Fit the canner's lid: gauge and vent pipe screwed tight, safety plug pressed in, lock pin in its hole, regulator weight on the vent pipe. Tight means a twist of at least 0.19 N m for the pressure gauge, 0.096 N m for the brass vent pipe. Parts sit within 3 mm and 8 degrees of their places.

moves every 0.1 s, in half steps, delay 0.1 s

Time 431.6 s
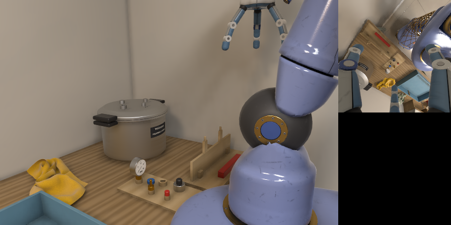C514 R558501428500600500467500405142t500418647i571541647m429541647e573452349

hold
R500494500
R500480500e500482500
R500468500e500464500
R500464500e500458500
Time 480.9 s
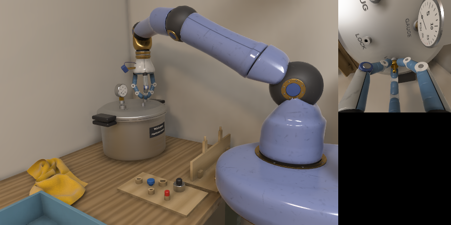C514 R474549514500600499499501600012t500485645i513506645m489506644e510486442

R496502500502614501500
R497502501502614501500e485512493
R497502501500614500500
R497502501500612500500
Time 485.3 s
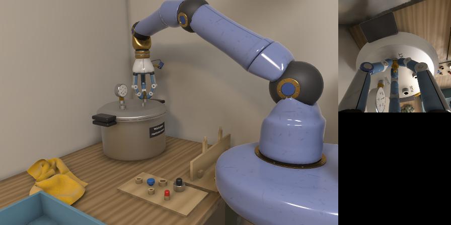C514 R474549515500600500515500401013t500486646i513508647m488507646e519480448

R500498500502582501500t500508496i487493492m513493492
R500498500500606500500t500509495i485492491
R500498500500616500500t500511494i483491489m515491490
R501498498500620500500t500513493i481490488m517490489e484510488
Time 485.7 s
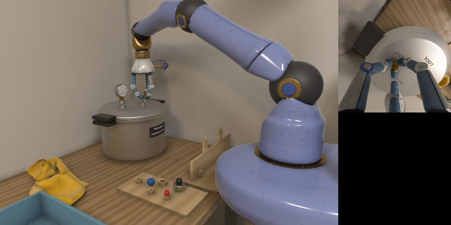C514 R474549515500600501448501414012t500486645i514507646m488506646e518480446

R501498498500622500500i480490487m518490488
R501498498500622500500i480490488
R499498497500622500500
R499498497500620500500
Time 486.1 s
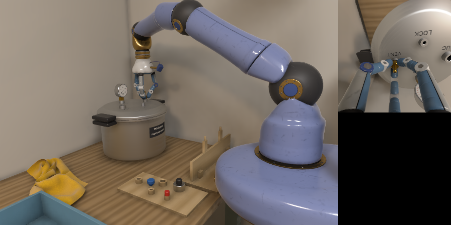C514 R474549514501600500401501486012t500486646i513507646m488506646e515482444

R499498497500620500500e485510491
R499496497500622500500
R497496497499622502500
R499496497499620502500
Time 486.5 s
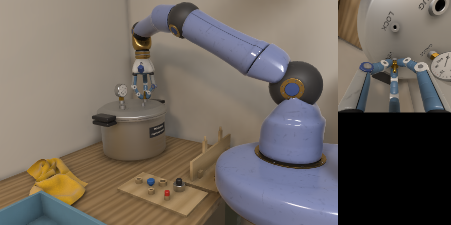C514 R474549514501600500426501567012t500486646i513507646m488506646e512484442

R499496497500620500500
R498496499500622500500e486514491
R498498499500622500500
R498498499500620500500
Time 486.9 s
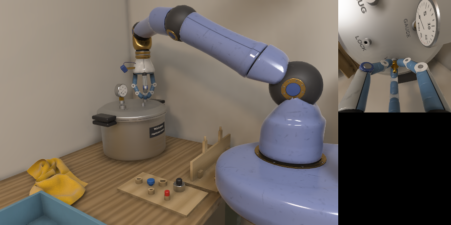C514 R474549514500600499505501600012t500486646i512507646m487506646e510486441

R498496499500620500500
R498496499500620500500
R498498499502622501500e488512492
R499498497502622501500
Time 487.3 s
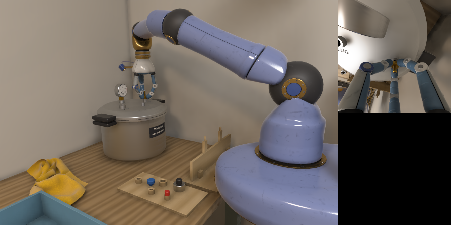C514 R473549514500600499580501560012t500487645i512508646m487506646e508488440

R499496497500620500500t500513493i482489489m520491488
R499498497500620500500
R499498497500620500500t500510495i486492491m515492491e489514495
R499498497500614500500t500503499i494497498m505497498
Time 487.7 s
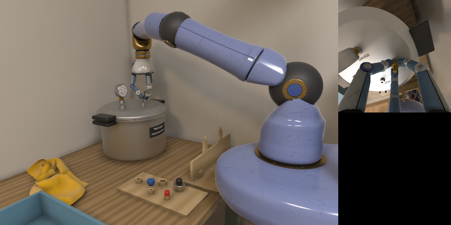C514 R473549514499600500597501477012t500487645i514507646m489507646e506491439

R500498500500602500500t500499500i499501500m499500500
R501498498500564500500t500499500i500501500m498500500
R501498498500518500500t500499499i500502499m497500499
R500498500500462500500t500498499i500502499m497501500
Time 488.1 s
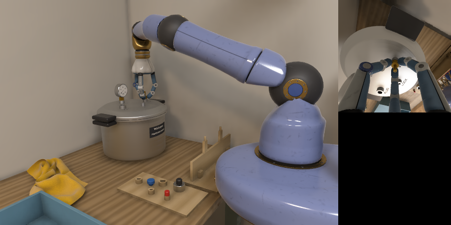C514 R473549514499600501576501435017t500484646i516508647m487507646e505492438

R502500501500418500500t500497499i502502499m496502500
R502500501500392500500t500497500i502502499e505494504
R502500501500382500500t500499500i502501500
R500500500500380500500t500499501m498501501
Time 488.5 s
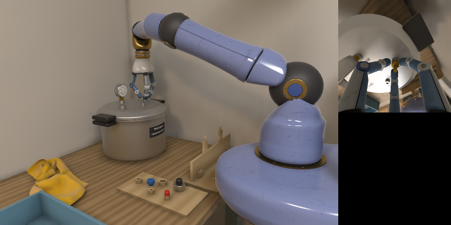C514 R473549514499600500600501500023t500481645i518511646m484509646e506490439

R500498500500380500500t500498501m498501501
R500498500500378500500e507490503
R500500500500378500500m499501500
R502500501500380500500
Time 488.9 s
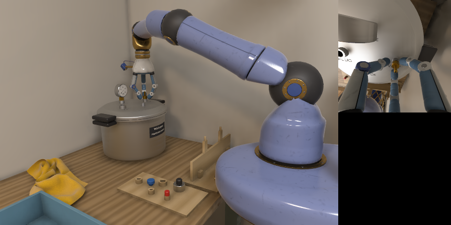C514 R473549513500600500564501577026t500480646i518511646m482510647e508488440

R502498501500380500500t500499500
R500500500500380500500e507494503
R498500499500378500500
R498500499500378500500
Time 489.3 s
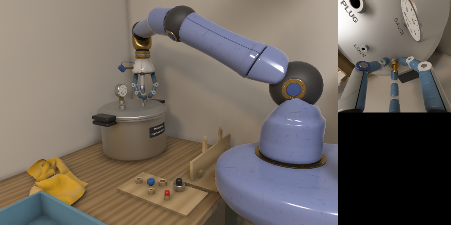C514 R473549513500600500481500598026t500479646i518511646m482510647e510486441

R502498501500380500500
R502498501500380500500
R500498500500380500500
R500500500500378500500e506494505
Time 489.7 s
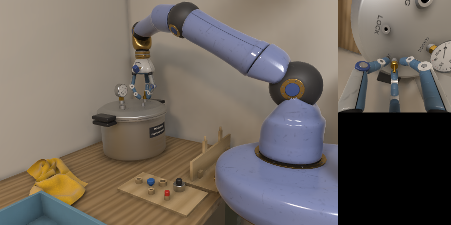C514 R474549513500600500412500548027t500479646i518511646m482510647e513483443

R501500498500378500500
R500500500500380500500
R500498500500380500500
R500498500500378500500
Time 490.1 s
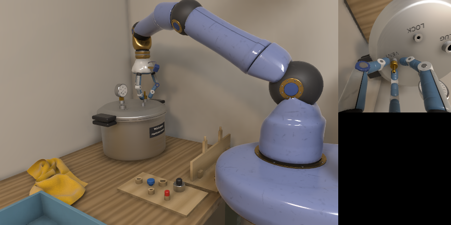C514 R474549514500600500407500463027t500479646i518511646m482510647e515481444

R500500500500378500500
R500500500500380500500e511496505
R501500498500380500500t500502500i498499500m502499500
R501500498502386501500t500507500i496498500m504498500
